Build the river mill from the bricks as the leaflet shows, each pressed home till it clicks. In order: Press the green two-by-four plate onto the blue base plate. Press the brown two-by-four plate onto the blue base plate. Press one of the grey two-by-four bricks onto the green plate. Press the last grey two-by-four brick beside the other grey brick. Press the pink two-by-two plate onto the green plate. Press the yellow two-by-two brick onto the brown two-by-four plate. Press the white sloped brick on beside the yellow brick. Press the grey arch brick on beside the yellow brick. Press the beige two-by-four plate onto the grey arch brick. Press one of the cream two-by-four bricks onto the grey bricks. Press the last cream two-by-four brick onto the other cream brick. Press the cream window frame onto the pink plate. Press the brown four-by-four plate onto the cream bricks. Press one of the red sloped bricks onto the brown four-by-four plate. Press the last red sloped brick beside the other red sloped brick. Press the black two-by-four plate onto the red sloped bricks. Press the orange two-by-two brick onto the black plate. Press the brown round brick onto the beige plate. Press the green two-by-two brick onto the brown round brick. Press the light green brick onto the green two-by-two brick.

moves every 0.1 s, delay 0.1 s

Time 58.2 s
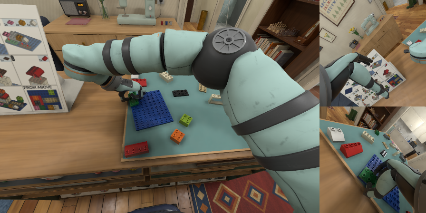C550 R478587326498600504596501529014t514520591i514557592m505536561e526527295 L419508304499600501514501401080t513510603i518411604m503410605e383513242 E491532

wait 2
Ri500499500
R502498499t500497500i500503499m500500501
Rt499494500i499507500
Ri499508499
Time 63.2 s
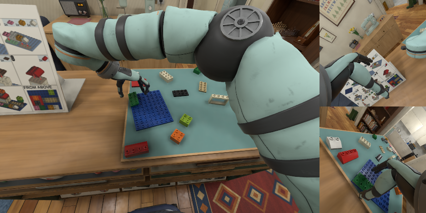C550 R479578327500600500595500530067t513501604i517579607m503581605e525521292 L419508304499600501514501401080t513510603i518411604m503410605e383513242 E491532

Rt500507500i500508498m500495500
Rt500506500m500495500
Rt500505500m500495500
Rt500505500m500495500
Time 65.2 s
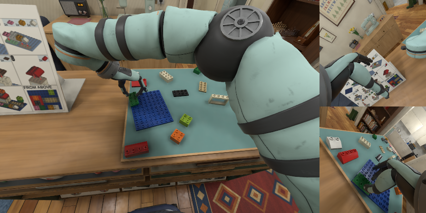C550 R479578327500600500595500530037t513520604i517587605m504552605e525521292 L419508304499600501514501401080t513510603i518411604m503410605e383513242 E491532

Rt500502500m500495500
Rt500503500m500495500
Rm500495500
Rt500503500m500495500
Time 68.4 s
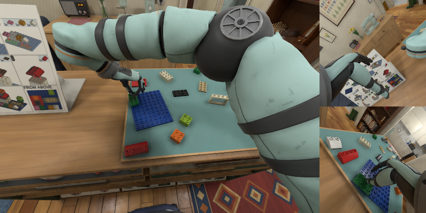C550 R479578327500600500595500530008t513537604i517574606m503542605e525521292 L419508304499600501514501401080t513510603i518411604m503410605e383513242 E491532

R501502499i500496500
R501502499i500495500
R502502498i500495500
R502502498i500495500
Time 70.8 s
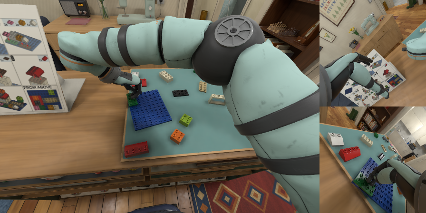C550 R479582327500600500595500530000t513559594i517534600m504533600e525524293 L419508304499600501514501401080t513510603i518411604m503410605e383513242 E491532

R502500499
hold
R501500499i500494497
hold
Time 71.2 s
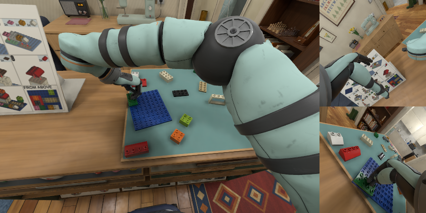C550 R479582327500600500595500530000t511558594i516534600m504533600e525524293 L419508304499600501514501401080t513510603i518411604m503410605e383513242 E491532

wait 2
R501499499
R501500499
R502500499
R502500499
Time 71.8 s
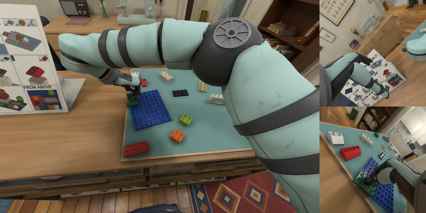C550 R479583327500600500595500530000t512558594i517534600m504533600e524524293 L419508304499600501514501401080t513510603i518411604m503410605e383513242 E491532

Rt504502499m500500501
Rt503500500i500498498
hold
Rt504499501i500501501
R501498499t504500500i500500501
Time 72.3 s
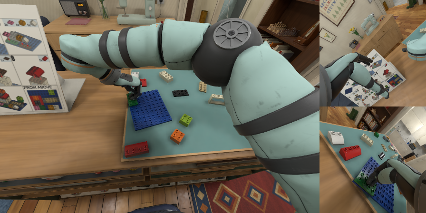C550 R479583327500600500595500530000t511561592i516529596m504532600e525524293 L419508304499600501514501401080t513510603i518411604m503410605e383513242 E491532

R501494499t504501500i500500501
R502489498t504500500i501500500
R502486498i500499499
R501487499
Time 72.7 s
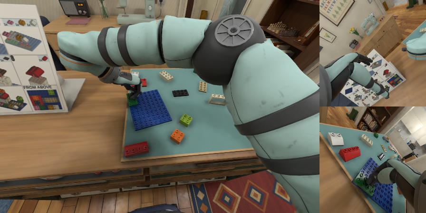C550 R479581327500600500595500530000t512561593i516531598m504533600e525523293 L419508304499600501514501401080t513510603i518411604m503410605e383513242 E491532

R501490499t505502499i500499499
R501494499
hold
R502498499
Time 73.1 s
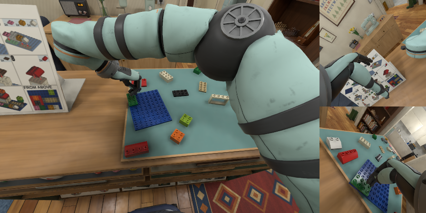C550 R479577327500600500595500530000t512561592i517530598m504533600e524521292 L419508304499600501514501401080t513510603i518411604m503410605e383513242 E491532

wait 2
Rt503502499
Rt509502500i500511506m500503502
Rt522506496i502542510m499527510
Rt532512489i503571498m498565507
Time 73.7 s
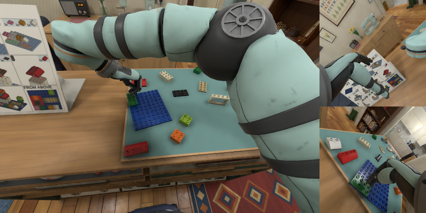C550 R479577327500600500595500530000t512561592i516532598m504533601e525520292 L419508304499600501514501401080t513510603i518411604m503410605e383513242 E491532

Rt534517480i506578481m499582490
Rt529517476i507569477m500568479
Rt525513478i500562477
Rt520504490i493549481
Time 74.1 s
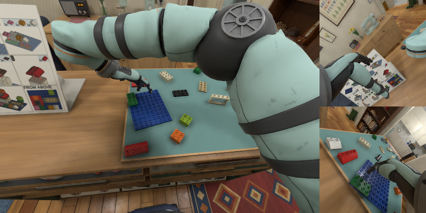C550 R479577327500600500595500530000t526580579i531565606m503612601e525520292 L419508304499600501514501401080t513510603i518411604m503410605e383513242 E491532

Rt520493505i481514496m500500499
Rt524482512i476487510m500464515
Rt520470513i475461516m500425503
Rt512461509i479440509m502419472
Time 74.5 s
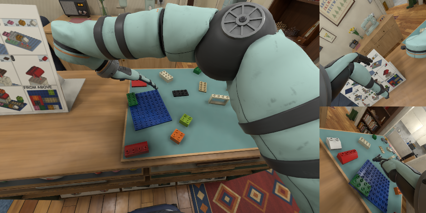C550 R479577327500600500595500530009t518588565i535602596m503617596e525520292 L419508304499600501514501401080t513510603i518411604m503410605e383513242 E491532

Rt503456502i485451503m502446461
Rt503462508i486459501
Rt498469507i485475497
Rt499477504i493497499m500498496
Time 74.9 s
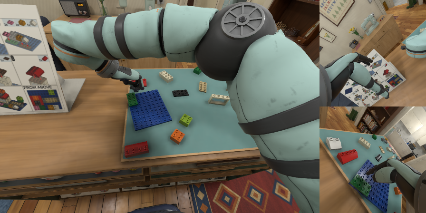C550 R479577327500600500595500530000t520562564i521547607m505537569e525520292 L419508304499600501514501401080t513510603i518411604m503410605e383513242 E491532

R501499499t499481504i497502501m501501494
R500501499t498483504i499511505m502502493
R499503498500499500500t498484505i498509505
R499503498t499484505
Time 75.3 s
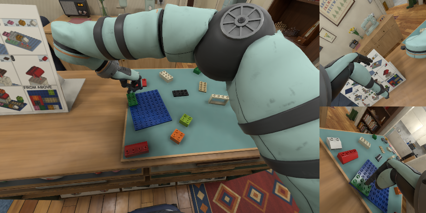C550 R478577327500600500595500530000t519556563i517525598m503534570e524521292 L419508304499600501514501401080t513510603i518411604m503410605e383513242 E491532

R499503497500499501500t499482505
R499504497t499485505
R499504497500499500500t498483506
R499502498t498483505
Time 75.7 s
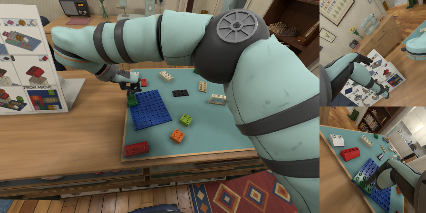C550 R477580326499600500595501532000t519556563i517528599m503534570e524522292 L419508304499600501514501401080t513510603i518411604m503410605e383513242 E491532

Rt499485505
Rt499483505
hold
Rt499485505
R501499499t499483505
Rt498484506
Rt498484505
Rt498483505
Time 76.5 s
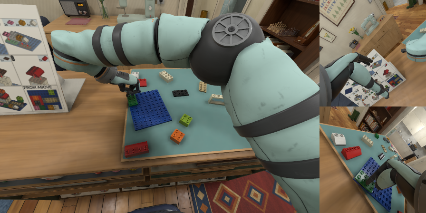C550 R477581326500600500595500532000t518556563i517528599m502534570e523523292 L419508304499600501514501401080t513510603i518411604m503410605e383513242 E491532

Rt499485505
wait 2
R503499499
R506500499
R507500499
R507500499
R506501499e504506504
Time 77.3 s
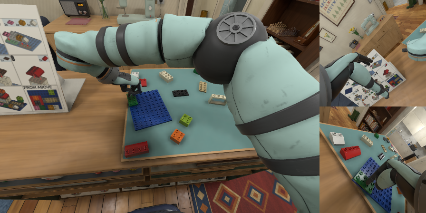C550 R478581326500600500595500532000t518556563i517528599m502534570e525523293 L419508304499600501514501401080t513510603i518411604m503410605e383513242 E491532

R505502500
R504503500
R502504499
R502502499
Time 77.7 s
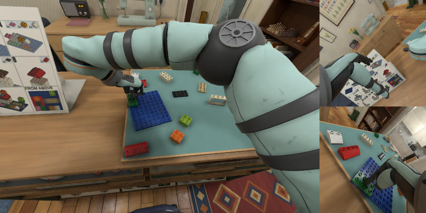C550 R480583327500600500595500532000t518556563i517528599m502534570e527525295 L418509304499600501514501401080t513510603i518411604m503410605e382513242 E491532

hold
hold
Rm502500497
R501499499t503493499i498510504m501499498
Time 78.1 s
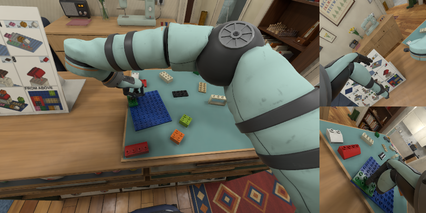C550 R480584327500600500595500532000t513546570i517527599m504537565e527525295 L419509304499600501514501401080t513510603i518411604m503410605e383513242 E491532

Rt503496498m501500498
hold
R501500499t504497498i498510504
hold
R501501499
R502502499
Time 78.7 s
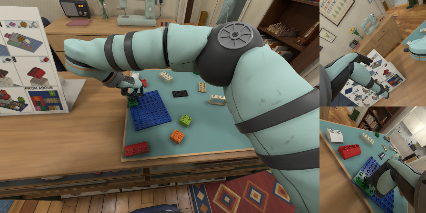C550 R480584327500600500595500532000t513539571i517529600m504537563e527525295 L419509304499600501514501401080t513510603i518411604m503410605e383513242 E491532

hold
hold
R501501498
hold
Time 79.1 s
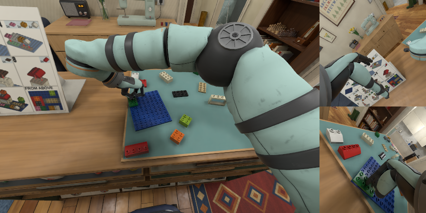C550 R480585327499600500595500532000t513538571i517528600m504537563e527526295 L419509304499600501514501401080t513510603i518411604m503410605e382513242 E491532

hold
R501502498
hold
R501503498
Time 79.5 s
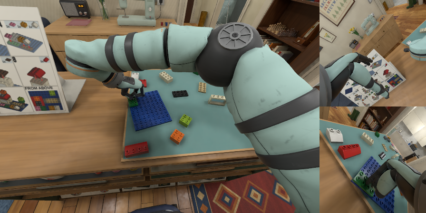C550 R480585327499600500595500532000t512538571i517529600m504537563e527526295 L418509304499600501514501401080t513510603i518411604m503410605e382513242 E491532

R501503499
R501503499
hold
hold
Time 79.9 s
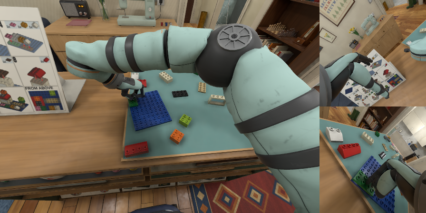C550 R480586327499600500595501532000t512538571i517529600m504537563e527526296 L418509304499600501514501401080t513510603i518411604m503410605e382513242 E491532

R501500500
R500498500
R500496499
R500495499
R498495498i498509504
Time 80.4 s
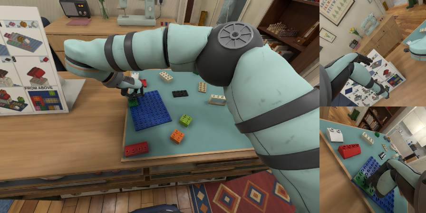C550 R480585326500600500595500532000t512538571i517529600m504537563e527525295 L418509304499600500514501401080t513510603i518411604m503410605e382513242 E491532

R497496497
R496498497i498508504
R497500498
R499502499i498509504
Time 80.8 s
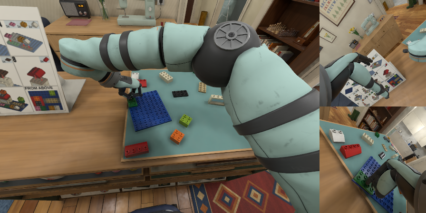C550 R478584326500600500595500532000t512538571i517528599m504537563e525525294 L419508304499600501514501401080t513510603i518411604m503410605e383513242 E491532

R500503499
R501502499i498511506
hold
Rt503500497
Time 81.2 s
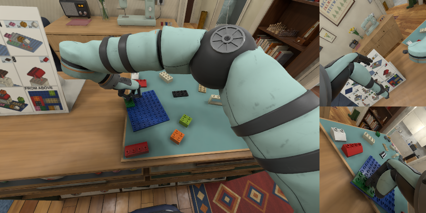C550 R478585326500600500595500532000t513538572i518524597m504537563e524526294 L419509304499600501514501401080t513510603i518411604m503410605e383513242 E491532

hold
R501500499i498512506
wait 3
R502500499
R503500499
R504500499
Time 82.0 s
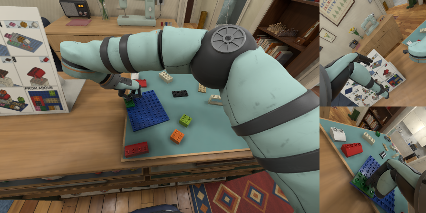C550 R478585326499600500595500532000t512538572i517525597m504537562e525526294 L418509304499600501514501401080t513510603i518411604m503410605e382513242 E491532

R506500499i498512506
R506500500i498512506
R506500500
R507500500
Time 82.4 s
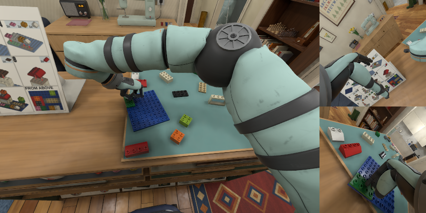C550 R480585326499600500595501532000t513537572i518522595m504537562e527526295 L419509304499600501514501401080t513510603i518411604m503410605e383513242 E491532

R507499500i497513508
R507500499
R506500499
R505499500t503500497i498512506
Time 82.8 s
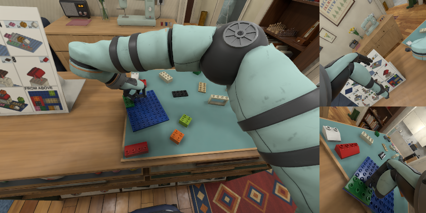C550 R482586326499600500595501533000t513538572i518524597m504537562e529525296 L418509304499600501514501401080t513510603i518411604m503410605e382513242 E491532

R505498499
R505499499
Ri498511506
R502498499t503499497i498511506
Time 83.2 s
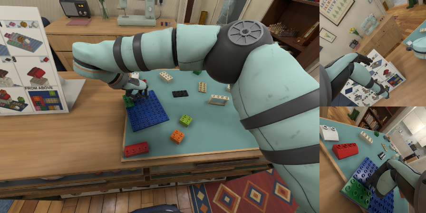C550 R484586326500600500595500532000t513538572i517523596m505537562e531525296 L419508304499600501514501401080t513510603i518411604m503410605e382513242 E491532

hold
hold
hold
R502497499
R501495499
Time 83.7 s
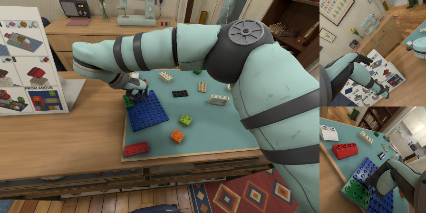C550 R484586326500600500595500532000t513538572i518523596m505537562e531525296 L419509304499600501514501401080t513510603i518411604m503410605e383513242 E491532

R501492499
R501489499
R501487499
R501488499
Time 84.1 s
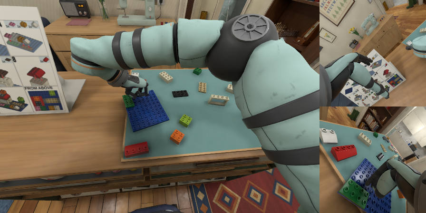C550 R484583326500600500595500532000t513538572i518523596m505537562e531523296 L419509304499600501514501401080t513510603i518411604m503410605e383513242 E491532

R502490499
R502491500
R502492500
R501494499
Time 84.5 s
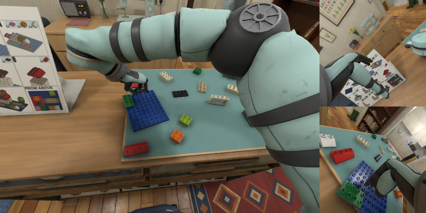C550 R484579327500600500595500532000t513538572i518523596m505537562e531520294 L419509304499600501514501401080t513510603i518411604m503410605e383513242 E491532

hold
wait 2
Rt503499499i498512507m500500501
Rt502497510i496522510m500499508
Rt499483527i497545512m499509527
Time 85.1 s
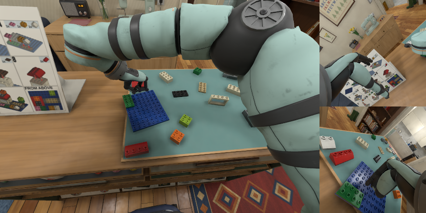C550 R484578327500600500595500532000t513538572i518523596m505537563e531519294 L419509304499600501514501401080t513510603i518411604m503410605e383513242 E491532

Rt499460532i499556507m498533540
Rt497452525i500554502m499551535
Rt502460509i503533497m499548520
Rt503481499i503515496
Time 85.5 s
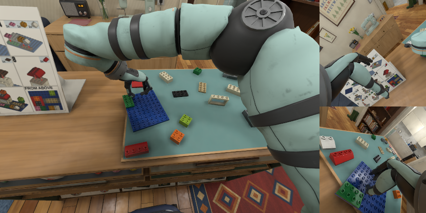C550 R484578327500600500595500532044t510510605i515574608m503561602e531519294 L419509304499600501514501401080t513510603i518411604m503410605e383513242 E491532

Rt504491498i502508498m500511499
hold
hold
hold
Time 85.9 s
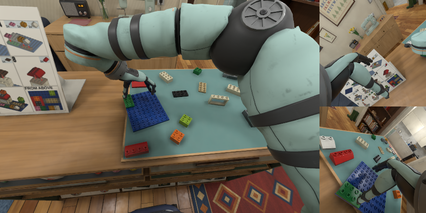C550 R484578327500600500595500532081t513490603i518587605m503589605e531519294 L419509304499600501514501401080t513510603i518411604m503410605e383513242 E491532

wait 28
R501499498500498500500
R500499497500495500500
R500499497500492500500
R499499497500490500500e504504503
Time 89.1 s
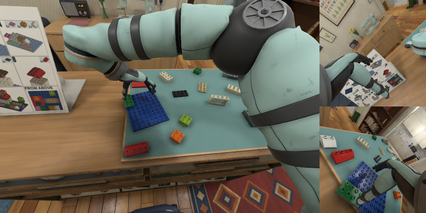C550 R483578326500600500593500536081t513489603i518588605m503590605e531519294 L419509304499600501514501401080t513510603i518411604m503410605e383513242 E491532

R497498495500487500500
R496499494500484500500
R496498494500482501500
R496499494500482501500
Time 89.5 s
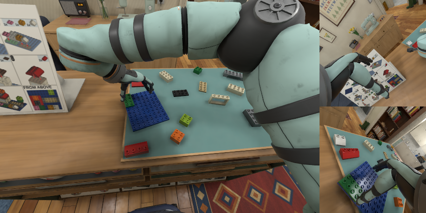C550 R482577324500600500585500553081t513489603i518588605m503590605e533518294 L419508304499600501514501401080t513510603i518411604m503410605e383513242 E491532

R496499494500482500500
R496498494500482500500
R496498494500482500500
R496499495500482500500
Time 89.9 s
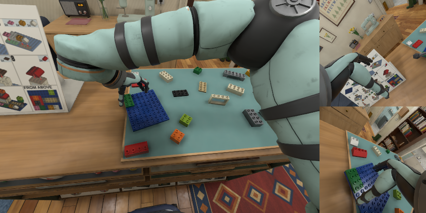C550 R480577322500600500566500575081t513489603i518588605m503590605e537517295 L419508304499600501514501401080t513510603i518411604m503410605e383513242 E491532

R496499494500481500500
R496499494500481501500e510506506
R496498494500482501500
R496498494499482500500
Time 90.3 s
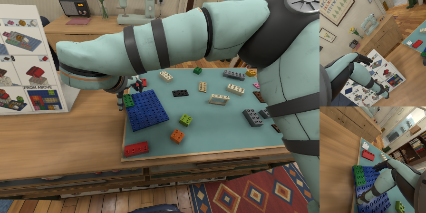C550 R478577320500600500542500591081t513489603i518588605m503590605e541518297 L419508304500600501514501401080t513510603i518411604m503410605e383513242 E491532

R496499495499482500500
R496499494500482500500
R496498494500482500500
R496498494500482501500
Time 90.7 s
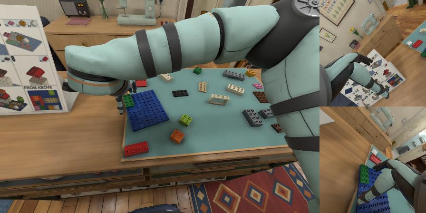C550 R475578317500600500516500599081t513489603i518588605m503590605e545518298 L418508304499600501514501401080t513510603i518411604m503410605e383513242 E491532

R496499494500482501500
R496499494500481500500
R496498494500482500500
R496498495500482500500e511511505
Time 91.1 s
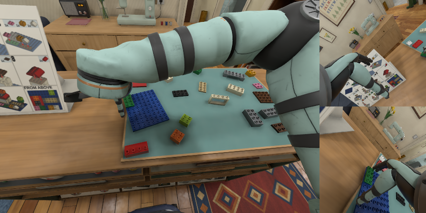C550 R473578315500600500487500599081t513489603i518588605m503590605e550520299 L418508304499600501514501401080t513510603i518411604m503410605e382513242 E491532

R496498495500484501500
R497499495500486501500
R498501496499488500500
R499503497499490500500
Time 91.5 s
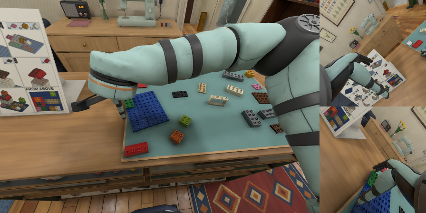C550 R471578314500600500463500593081t513489603i518588605m503590605e554524301 L418509305499600501514501401080t513510603i518411604m503410605e382514242 E491532

R500507498500494500500
R500509498
R501506498
R501502499
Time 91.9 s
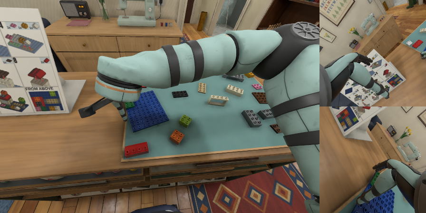C550 R470582313500600499454501589081t513489603i518588605m503590605e555527302 L418509305499600501514501401080t513510603i518411604m503410605e382513242 E491532

R501500499
hold
hold
hold
hold
